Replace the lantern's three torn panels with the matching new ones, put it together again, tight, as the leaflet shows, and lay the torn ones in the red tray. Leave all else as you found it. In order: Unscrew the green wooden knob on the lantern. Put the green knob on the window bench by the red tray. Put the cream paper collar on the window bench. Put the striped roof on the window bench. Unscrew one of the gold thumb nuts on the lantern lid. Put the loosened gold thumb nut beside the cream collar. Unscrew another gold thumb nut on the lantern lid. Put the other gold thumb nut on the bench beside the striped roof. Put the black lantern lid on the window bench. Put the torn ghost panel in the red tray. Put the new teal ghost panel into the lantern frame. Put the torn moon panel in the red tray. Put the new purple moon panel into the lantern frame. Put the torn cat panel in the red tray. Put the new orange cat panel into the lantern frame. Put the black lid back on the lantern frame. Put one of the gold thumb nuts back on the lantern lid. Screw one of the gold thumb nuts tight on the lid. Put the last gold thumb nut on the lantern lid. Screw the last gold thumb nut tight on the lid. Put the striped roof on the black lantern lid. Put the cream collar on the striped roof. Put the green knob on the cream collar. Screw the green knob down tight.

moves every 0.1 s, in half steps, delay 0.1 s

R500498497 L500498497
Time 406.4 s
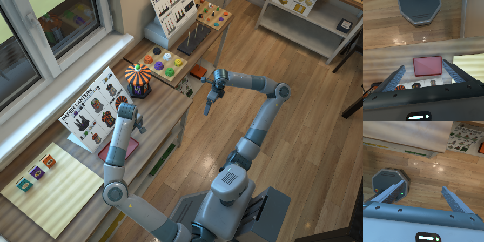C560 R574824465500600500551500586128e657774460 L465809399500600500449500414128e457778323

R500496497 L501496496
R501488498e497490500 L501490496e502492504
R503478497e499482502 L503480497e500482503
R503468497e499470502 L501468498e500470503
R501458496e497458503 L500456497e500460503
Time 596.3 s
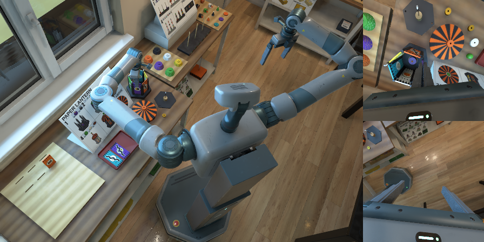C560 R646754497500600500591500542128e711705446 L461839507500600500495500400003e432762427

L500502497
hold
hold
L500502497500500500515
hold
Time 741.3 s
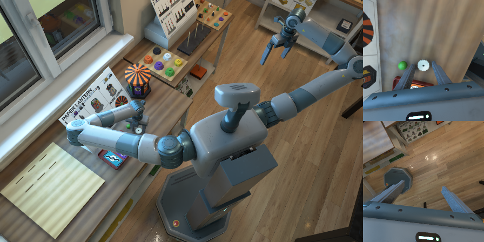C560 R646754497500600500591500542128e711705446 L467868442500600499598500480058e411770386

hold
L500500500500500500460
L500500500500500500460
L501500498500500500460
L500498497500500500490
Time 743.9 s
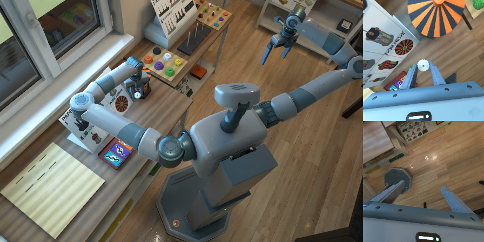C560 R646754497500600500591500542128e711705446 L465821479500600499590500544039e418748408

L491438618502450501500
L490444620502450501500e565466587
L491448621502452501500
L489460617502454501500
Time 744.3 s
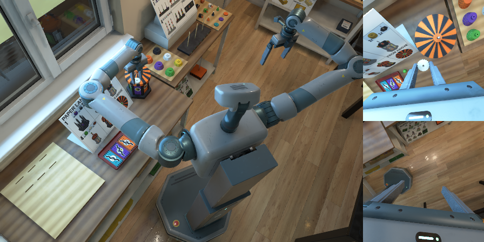C560 R646754497500600500591500542128e711705446 L464811498501600499574500567039e426743421

L492470611503456503500
L490490589503464503500
L491504563503474503500
L493516533
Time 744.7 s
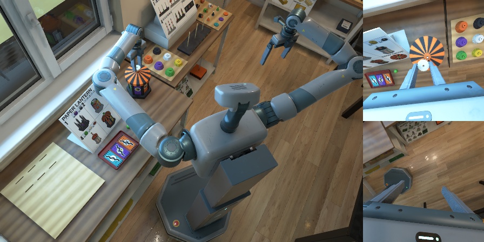C560 R646754497500600500591500542128e711705446 L463805516501600498555501583039e439739435

L495520512
L497516500
hold
hold
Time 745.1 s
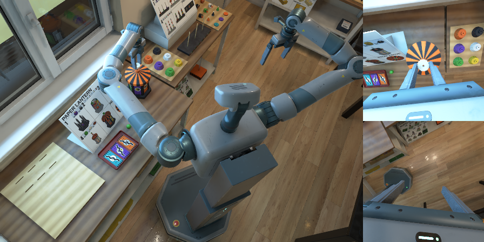C560 R646754497500600500591500542128e711705446 L462808521500600499550500586039e442741438

hold
hold
hold
L500500497
L501502496
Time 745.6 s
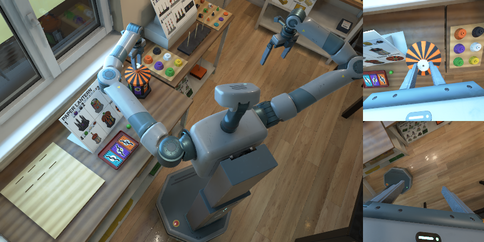C560 R646754497500600500591500542128e711705446 L462809521500600499550500586039e442741438

L501504496
L500506497
L498512496
L498516496
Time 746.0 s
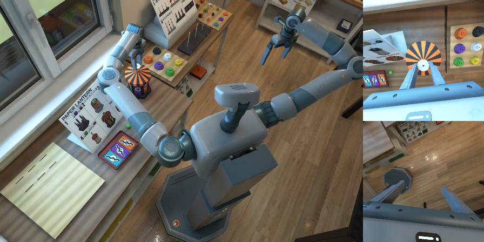C560 R646754497500600500591500542128e711705446 L462810521500600499550500586039e442742438

L500514497
L500508497
hold
hold
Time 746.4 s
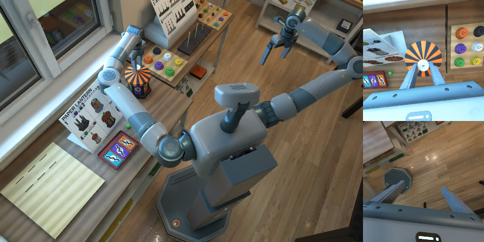C560 R646754497500600500591500542128e711705446 L462812521500600499550500586039e442743438

hold
L497500495507500495500
L495502493514500493500
L495502490516500490500
L497502492515500492500
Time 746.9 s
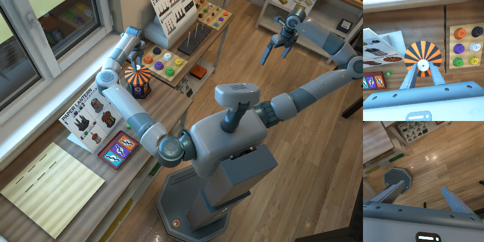C560 R646754497500600500591500542128e711705446 L462812520502600504550496586039e439744436

L497504492
L497506495
L498508496
L498508496
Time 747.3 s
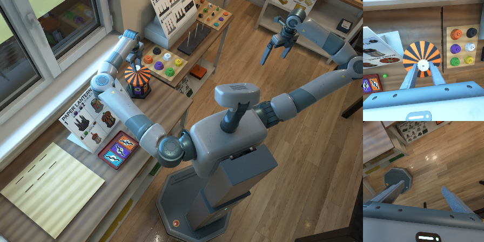C560 R646754497500600500591500542128e711705446 L462813520505599509550490586039e435745432

L498508496495500503500
L500508497486500507500
L501506498484500510500
L501506498485500508500
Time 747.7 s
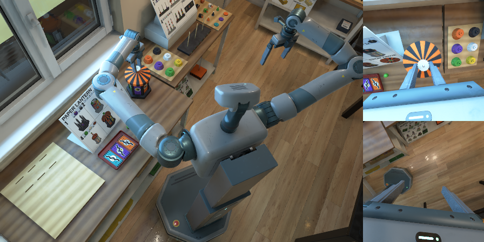C560 R646754497500600500591500542128e711705446 L462814520504600505550494586039e436745433

hold
L498500499
L500498497499500502500
hold
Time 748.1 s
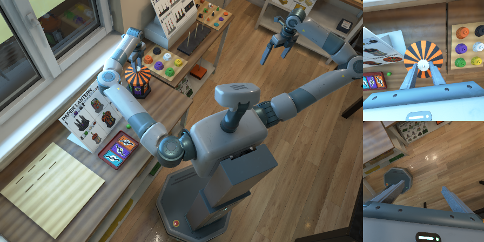C560 R646754497500600500591500542128e711705446 L462815520501600500550500586039e441745437

L500496497
hold
L500500497
L500504497
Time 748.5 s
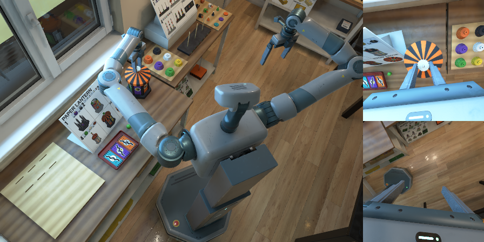C560 R646754497500600500591500542128e711705446 L462815520500600500550500586039e441745437

L498506496500500500515
hold
hold
L500498497
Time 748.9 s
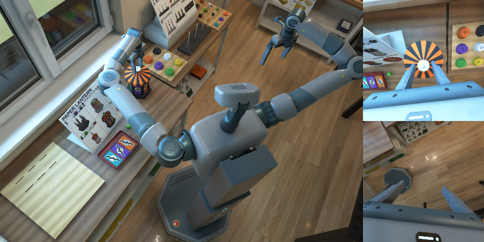C560 R646754497500600500591500542128e711705446 L462816520500600500550500586054e441745437

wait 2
L500466494500498500500
L497440485500496500503
L494432455500488500500
L490452423500478500493
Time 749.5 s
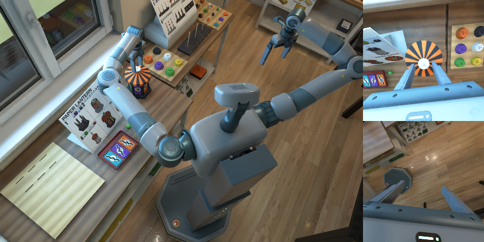C560 R646754498500600500591500542128e711705446 L462811520500600499549500587057e441743437

L483492396500468500500
L480530385500464500500
L479562380498460499500
L482580379498458499500
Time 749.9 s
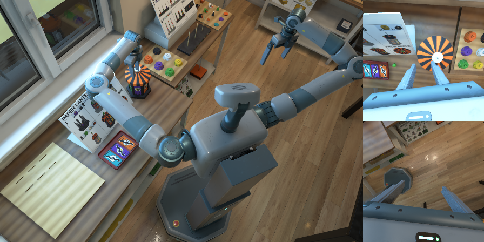C560 R646754497500600500591500542128e711705446 L460809504499600500534500594050e430741426

L485588376500456497500
L483590375500456497497
L484592374498456499507
L483594375498456499500e456540410
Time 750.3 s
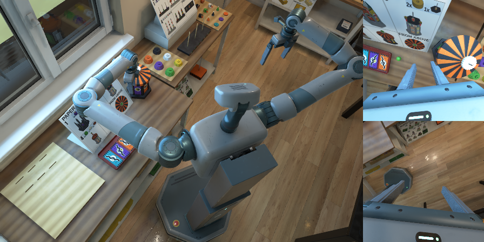C560 R646754497500600500591500542128e711705446 L457823485500600500510500599047e419748411

L486594378498456499500
L485592379498456499500
L485592379498458499500
L482594382500458500497
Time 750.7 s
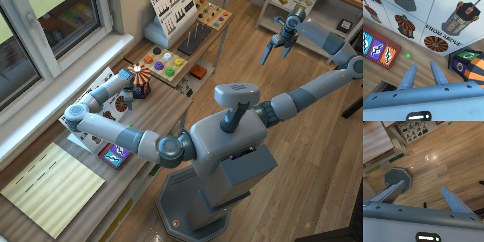C560 R646754497500600500591500542128e711705446 L454839466500600500486500599047e412754396

L485596398500464500500
L487596420500470500500
L493584449
L498566475500490500500
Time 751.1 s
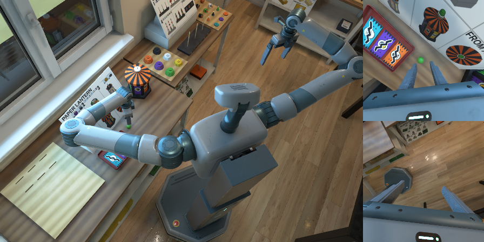C560 R646754497500600500591500542128e711705446 L451854450500600500467500594044e408762382

L501540490e503514503
hold
hold
hold
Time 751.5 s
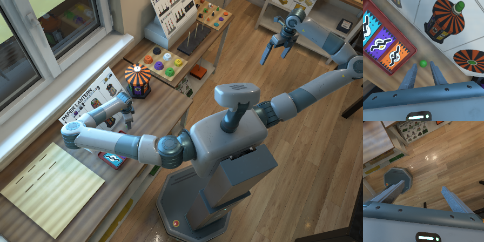C560 R646754497500600500591500542128e711705446 L451861448500600500464500593044e409766380

hold
L503518497
L505536497
L505542497
L504534498
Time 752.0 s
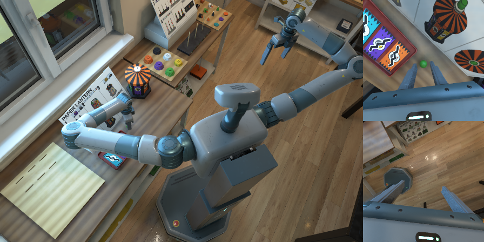C560 R646754497500600500591500542128e711705446 L452864448500600500464500593044e409767381

L503520497
hold
hold
hold
